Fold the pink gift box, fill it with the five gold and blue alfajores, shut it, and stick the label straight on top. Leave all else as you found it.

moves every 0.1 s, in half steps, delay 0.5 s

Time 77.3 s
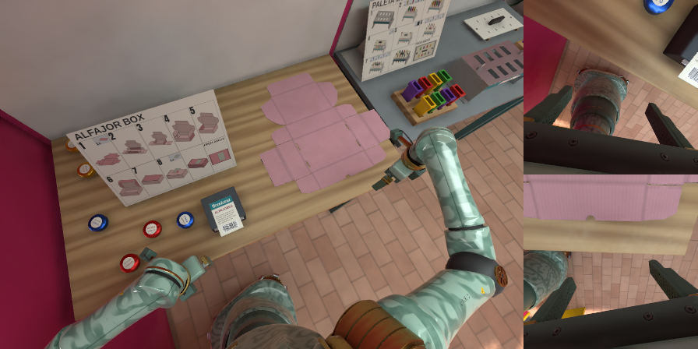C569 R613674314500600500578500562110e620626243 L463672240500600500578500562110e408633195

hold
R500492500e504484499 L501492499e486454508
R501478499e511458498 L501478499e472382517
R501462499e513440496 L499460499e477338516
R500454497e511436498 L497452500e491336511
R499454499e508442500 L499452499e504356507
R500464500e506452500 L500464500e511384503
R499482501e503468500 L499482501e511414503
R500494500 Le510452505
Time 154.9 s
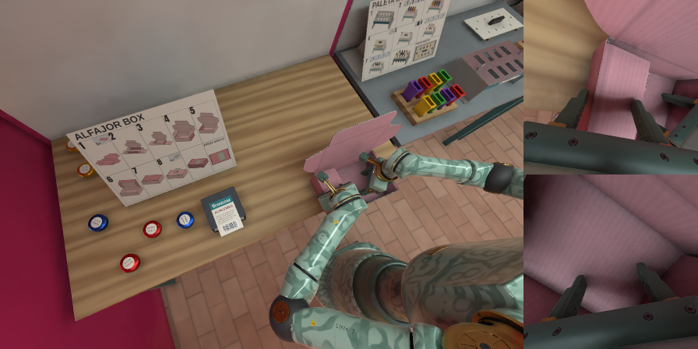C569 R606705319487599505535500594076e685654307 L571689307509589545589472537059e525642222

L487534495495500521490
L486520494495500510486
L493506495499500499489
L492498494502500490500
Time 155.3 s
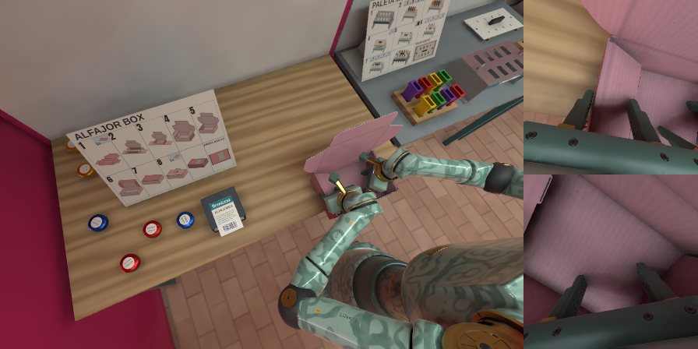C569 R606705319487599505535500594076e685654307 L569694307486588545592495538043e530647226

L489494494503500489490
L489492494502500496490
L492492497499500501491
L494492500499500501492
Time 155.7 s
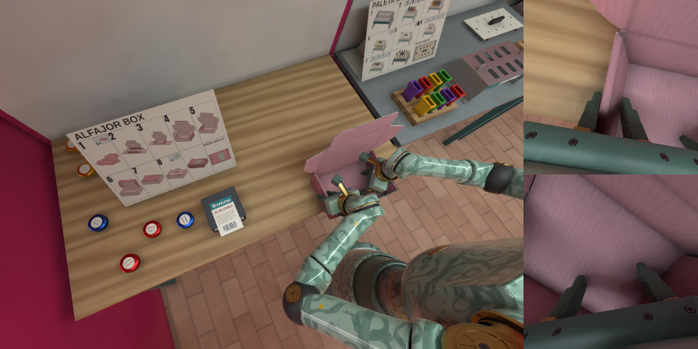C569 R606705319487599505535500594076e685654307 L567698306476587543592506538027e533650227

L499494501500500503494
L500494500500500503495
L500496500500500500495
hold
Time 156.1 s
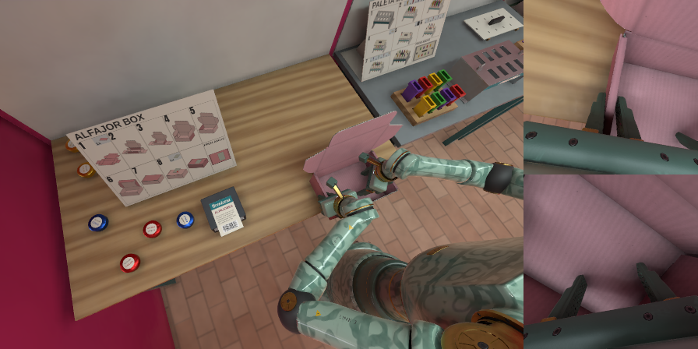C569 R606705319487599505535500594076e685654307 L566698305483587545593499538014e530648224

hold
L500496500500500500507
L500500500
L500508500
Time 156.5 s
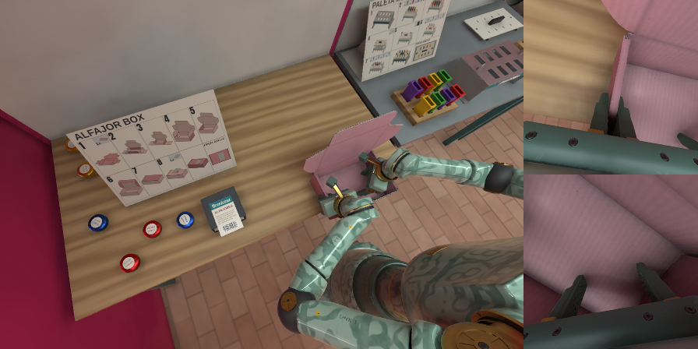C569 R606705319487599505535500594076e685654307 L565697305482587545592500538009e530648224

L500516500
L501524499
L501534499
L501540499
L501532499499502499507
L501528501
L501524501
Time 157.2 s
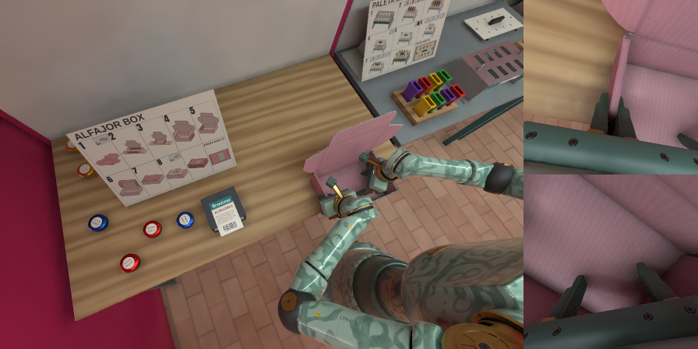C569 R606705319487599505535500594076e685654307 L565697305482587545592500538009e530648224

L500522500
L501524499
L501526499
hold
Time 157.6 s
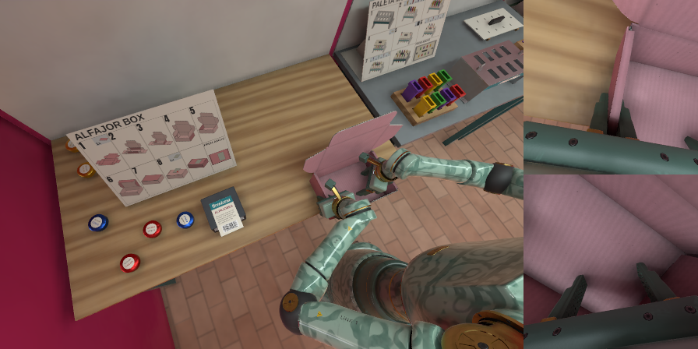C569 R606705319487599505535500594076e685654307 L565702305481587545592500538010e531649223

hold
L501524501
hold
hold
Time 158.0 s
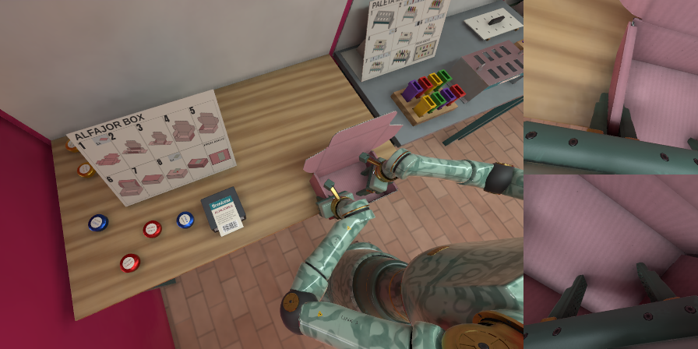C569 R606705319487599505535500594076e685654307 L565703305482588545592500539010e532649223

R506474503503508506488 L501510501503500500490e497498500
R508434506506516516484 L500496503
R508410512512520522500 L500494503
R512414510513520523500
R515420511515520525500e540502499
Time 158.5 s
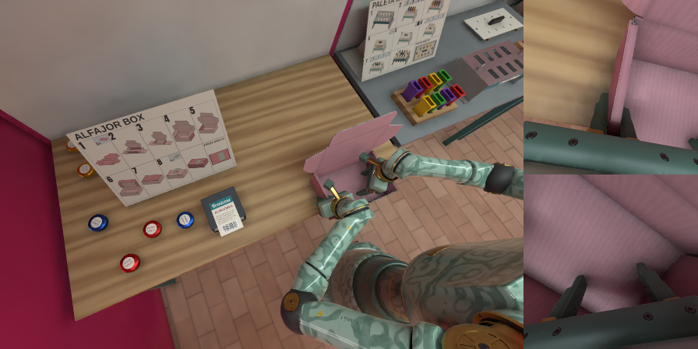C569 R606705319487599505535500594076e685654307 L565703305482588544592500538009e532649223

R521430511513522523500 L501498499
R536438510511526517500 L501494499
R551444510507532510503 L497492500
R561454507501534504500 L472494505
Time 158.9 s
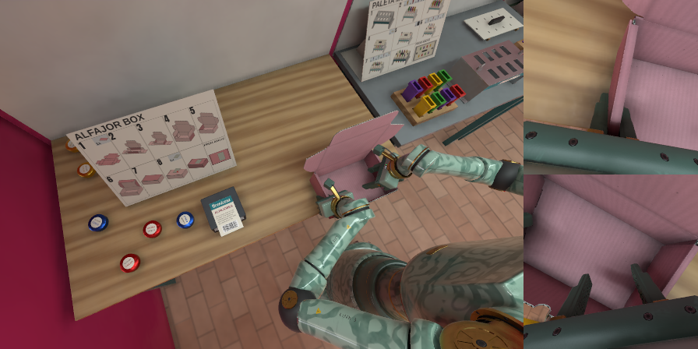C569 R607692320476596513545499589060e690654309 L565703305482587545592500538009e531649224

R565460508499536499500 L443496506
R569462510497536497500 L429498506
R570462508497536497503 L428500504
R572464510497536497500 L430500507
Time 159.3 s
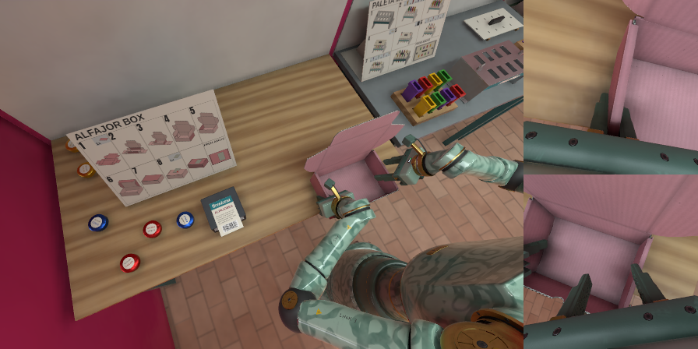C569 R613677323466590526560500580061e699654309 L565702305482587545592500538009e531649224

R572462513497534497500e545430551 L429500508
R568450524496530496500e555396572 L426500508
R565440535492524494500e553392560 L428500507
R553434546489514494500e542412540 L428498507
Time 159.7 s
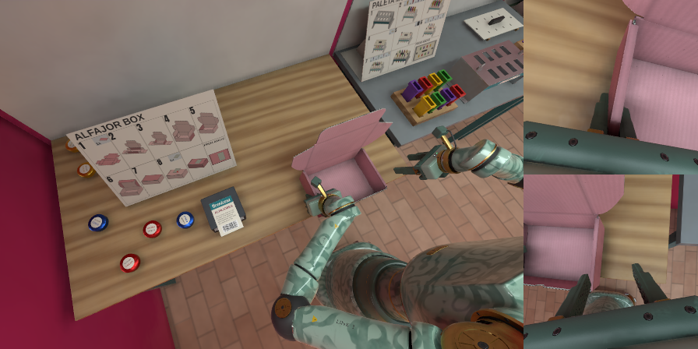C569 R627668324473590533579501562066e706652310 L553701306482588545592500538009e526644221

R543430553489504494500e533428527 L429498506
R537428555489500494500e527432521 L433500507
R537424555487500495500e526432517 L430498510
R537424555487500495500e521436514 L430498507500498500500
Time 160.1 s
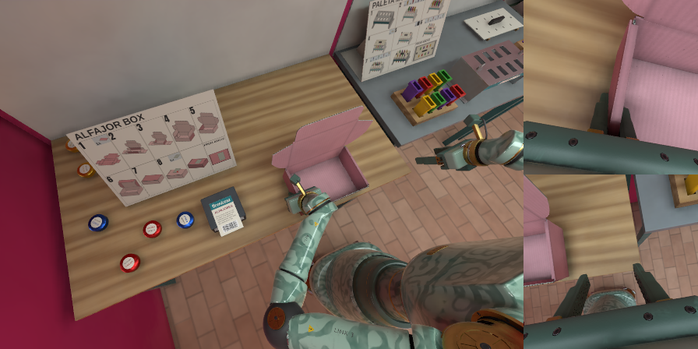C569 R642659328483592536591500542066e716639320 L538702308482588545592500538009e522638218

R536426557489500494500e518432513 L433500504
R536426557489500494500e518424511 L459502503
R535430552490500495500e514424506 L486504499
R524454532e510450502 L499502499
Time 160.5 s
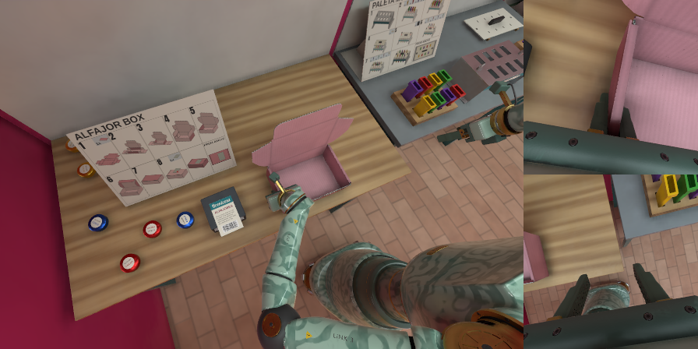C569 R651644340488595529592500539066e724622326 L522702310482588545592500538009e519634217

R509484510e507482499 L503502500500500500519
R501500501500500500500 L503498500
L502488496
R499500499 L503454489
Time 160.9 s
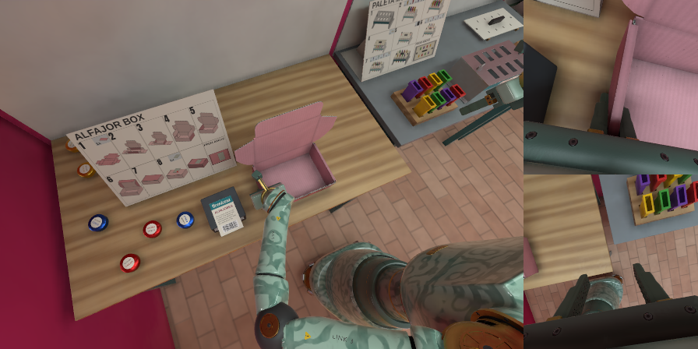C569 R659628352492598520592500539066e728607329 L511702311481588544592500539009e517632218

L508420479
L514406474
L517406474499500499506
L521406481496500498500
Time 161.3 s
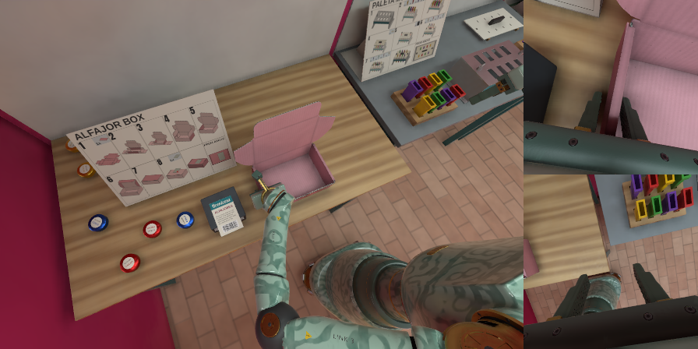C569 R661624355492598519592500539066e730600329 L511702311481588544592500539028e518632218

L529402487493500495508
L537404493490500495500
L541406497487500495509
L544410500486500494500
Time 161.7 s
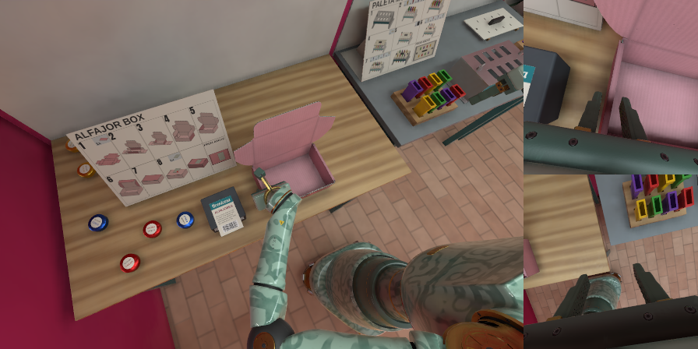C569 R661624355492598519592500539066e730600329 L513686307481588545592500539028e514625213

L543410499486502494508
L545410499486502494500
L547410498486500494509
L548410499486500494500
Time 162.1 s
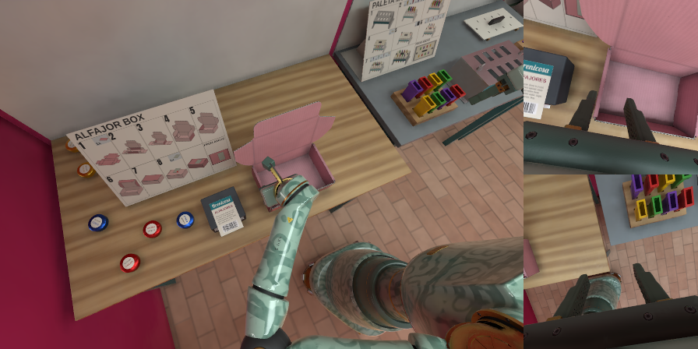C569 R661624355492598519592500539066e729600329 L520665304483590540592500539051e511616211

L548410499486500494508
L548408499485500495500
L544414500485500495500
L528446501
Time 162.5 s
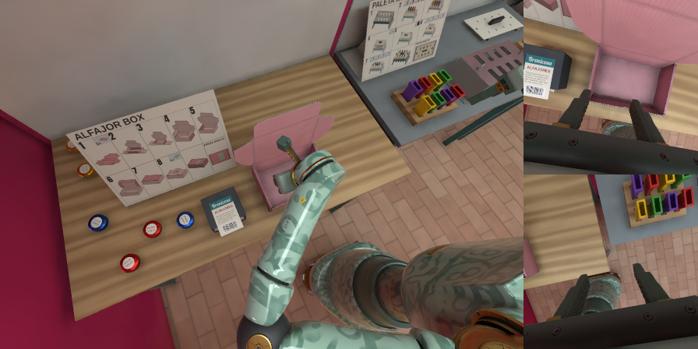C569 R661624355492598519592500539066e729600329 L529646304487594531592499539068e510611220

hold
L501498499499500499500
hold
hold
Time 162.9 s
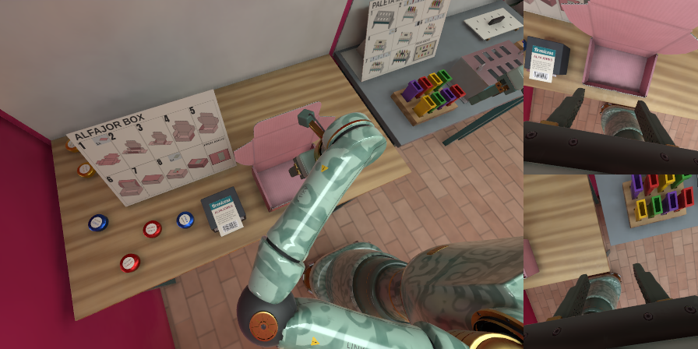C569 R661624355492598519592500539066e729600329 L539627304491597522592500539076e510600231

hold
hold
hold
R500498497
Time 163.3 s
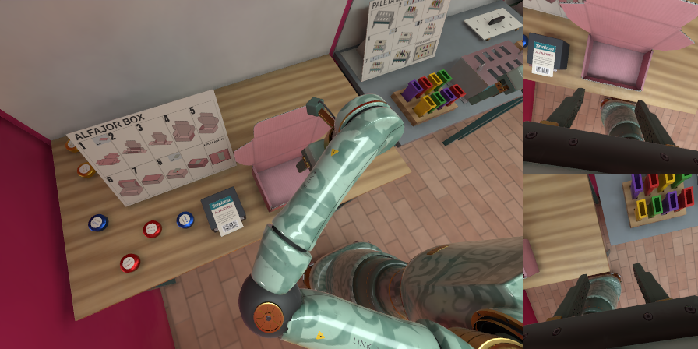C569 R661624355492598519592500539066e729600329 L541623304492598519592500539076e511594235

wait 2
R501500499
hold
B500501499
B499503496
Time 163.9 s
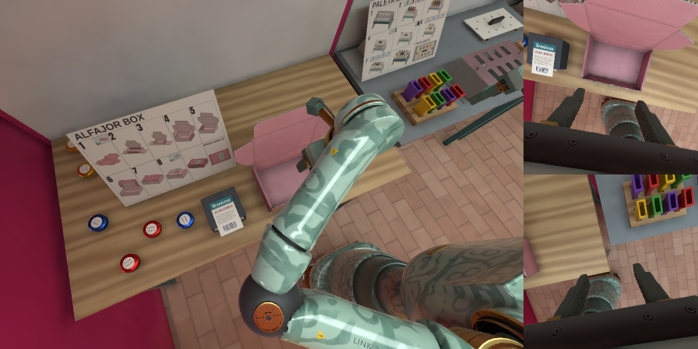C569 R661624355492598519592500539066e730600329 L541623304492598519592500539076e511594235

B498507493
B497512489
B497516485
B496520481
B495524477
B494527474
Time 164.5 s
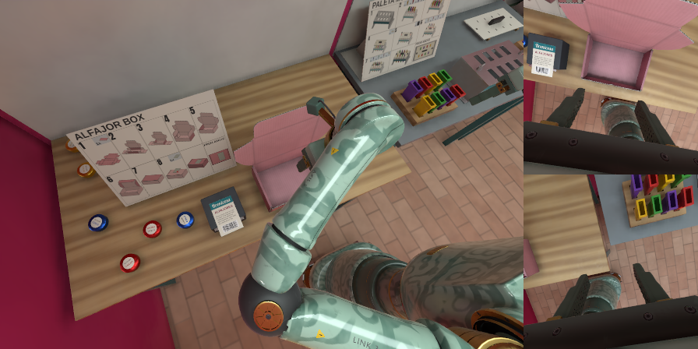C569 R661624354492598519592500539066e730600328 L541623305492598519592500539076e511594235

B493530471
B493534468
B492538464
B492541461
